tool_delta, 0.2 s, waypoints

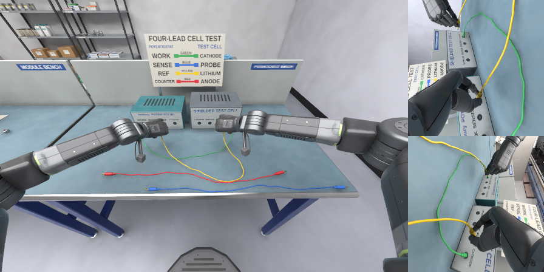R 97 430 506, 14 71 69, -98 0 20, 2, tips 15 34 124, 16 57 125, 7 45 63, -10 43 55, -22 42 50. L -217 450 501, -28 70 65, -92 0 -39, 0, tips 14 -37 125, 16 -59 126, 6 -45 63, -10 -43 56, -22 -42 51. Base. Head 0 40. Camera 523, 0 68 73, 100 0 0

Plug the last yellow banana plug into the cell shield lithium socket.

R501529503495500496498t501508497i501492497r500500500l501499501 L494497511507500507499t502488496i502514496r499500500l501501500 B500500500
